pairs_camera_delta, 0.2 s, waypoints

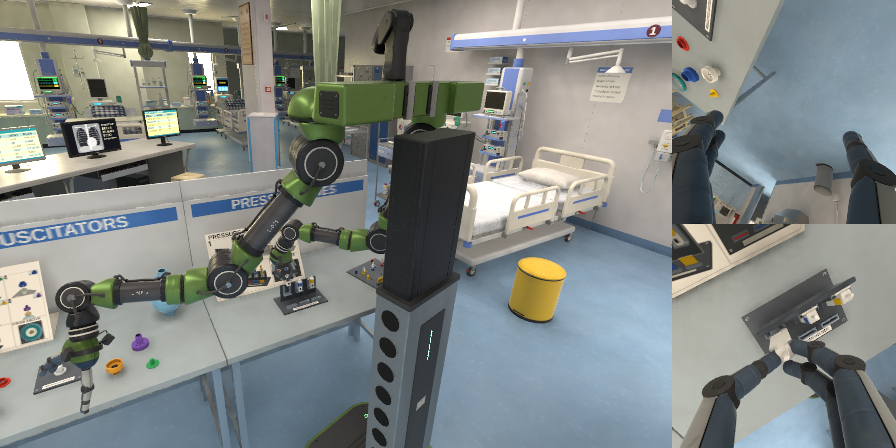R -209 224 1532, 13 84 53, 99 -17 3, 4, tips 0 -11 144, 12 15 147, -12 5 144. L -660 400 888, -47 86 19, 82 50 -28, 126, tips 0 75 145, 12 -73 147, -12 -73 147. Base. Camera 1717, 2 -92 -39

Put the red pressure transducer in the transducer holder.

R: position x=-2 y=+3 z=+1 rotation rx=+2.4 ry=+1.2 rz=-1.4 grip=-4 thumb thumb_x=+0 thumb_y=+5 thumb_z=-2 index index_x=+0 index_y=-13 index_z=-5 middle middle_x=+0 middle_y=+0 middle_z=+0 | L: position x=+0 y=+0 z=+0 index index_x=+0 index_y=+0 index_z=+0 middle middle_x=+0 middle_y=+0 middle_z=+0
